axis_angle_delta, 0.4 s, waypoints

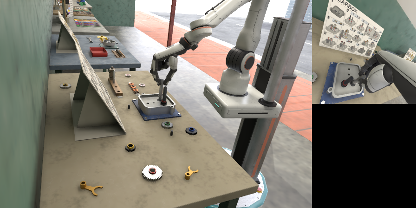R 492 101 135, 2 -1 -100, 95 -32 2, 6, tips 22 51 176, 34 78 178, 9 78 178, -14 61 80, -31 60 72. Base. Camera 725 1117 534, -18 -87 -45, -98 16 9

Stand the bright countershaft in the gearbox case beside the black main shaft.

position: 0.0 0.0 -0.6; gripper: 0.0; thumb: 0.1 1.0 -0.3; index: -0.1 -0.6 -0.2; middle: 0.0 -0.5 -0.2; ring: 0.0 0.0 0.0; little: 0.1 0.0 0.0
